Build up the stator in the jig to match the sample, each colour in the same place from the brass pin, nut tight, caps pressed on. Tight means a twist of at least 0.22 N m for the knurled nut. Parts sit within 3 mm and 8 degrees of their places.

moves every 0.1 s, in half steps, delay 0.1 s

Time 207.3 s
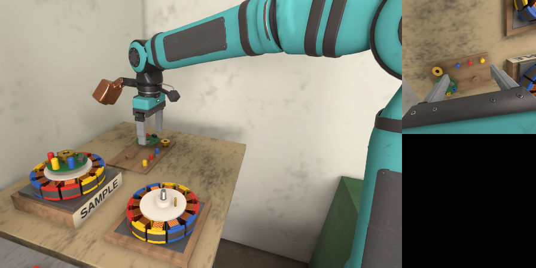C524 R465580418500600499471499404099

R463518620500500500500
R469532602
R478546580
R485550555
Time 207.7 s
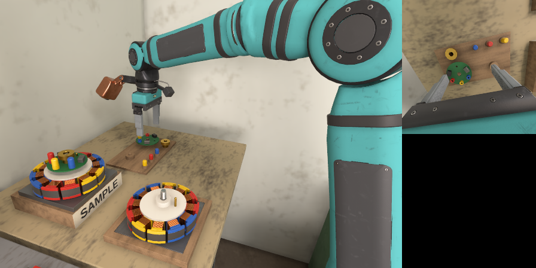C524 R460584435500600498471499404099

R491548536503500501504
R492538523
R495528515502500499497
R497518508
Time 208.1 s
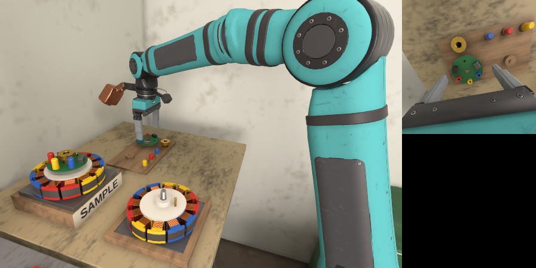C524 R459591440500600499471499404103

R498512505
hold
hold
hold
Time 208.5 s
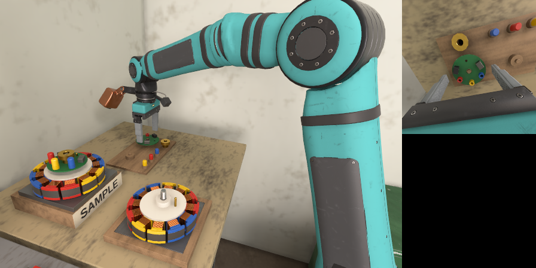C524 R458593441501600499471499404100

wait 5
R500498496
hold
hold
hold
hold
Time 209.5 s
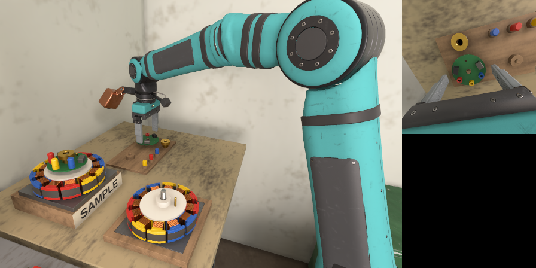C524 R458593441501600499471500404100

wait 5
R500502500
R500506500
R500516500
R500522500
R502524499
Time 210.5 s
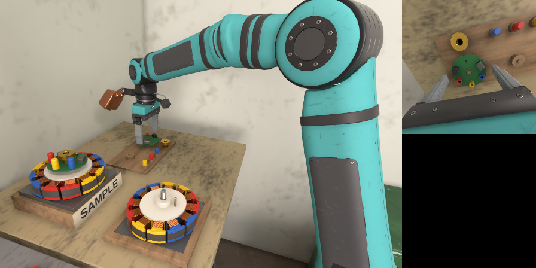C524 R458595441501600499471500404100

R502520499
R502512499
R499508498
hold
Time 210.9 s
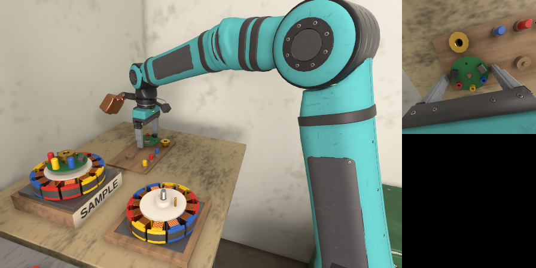C524 R458599441501600499471500404100

hold
hold
R502498499501500502460
R502498499501500502460
